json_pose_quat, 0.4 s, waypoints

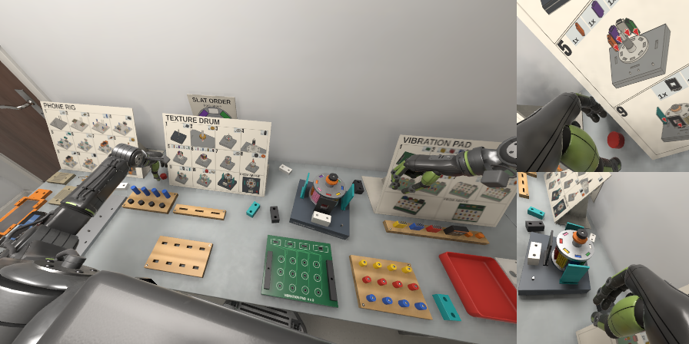R 501 -319 194, -7 6 -100, 61 80 0, 9, tips 16 35 125, 23 59 126, 6 58 125, -10 40 66, -21 39 60. L 482 563 39, -4 13 -99, -96 -29 0, 64, tips 15 -10 124, 24 -88 125, 6 -89 125, -10 -40 66, -22 -39 59. Base. Camera 98 20 611, 64 16 -75, 25 -97 0
{"right": {"position": [0.501, -0.319, 0.194], "rotation": [0.042, -0.320, -0.947, -0.015], "gripper": 0.009, "thumb": [0.016, 0.035, 0.125], "index": [0.023, 0.059, 0.126], "middle": [0.006, 0.058, 0.125], "ring": [-0.010, 0.040, 0.066], "little": [-0.021, 0.039, 0.060]}, "left": {"position": [0.482, 0.563, 0.039], "rotation": [0.040, -0.800, 0.596, 0.055], "gripper": 0.064, "thumb": [0.015, -0.010, 0.124], "index": [0.024, -0.088, 0.125], "middle": [0.006, -0.089, 0.125], "ring": [-0.010, -0.040, 0.066], "little": [-0.022, -0.039, 0.059]}, "base": [0.000, 0.000, 0.000]}

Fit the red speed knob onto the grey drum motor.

{"right": {"thumb": [0.015, 0.035, 0.125], "index": [0.023, 0.058, 0.126]}, "left": {"position": [0.482, 0.564, 0.026], "rotation": [0.041, -0.800, 0.595, 0.055], "gripper": 0.045, "thumb": [0.015, -0.018, 0.124], "index": [0.024, -0.077, 0.125], "middle": [0.006, -0.077, 0.125], "little": [-0.021, -0.039, 0.059]}}
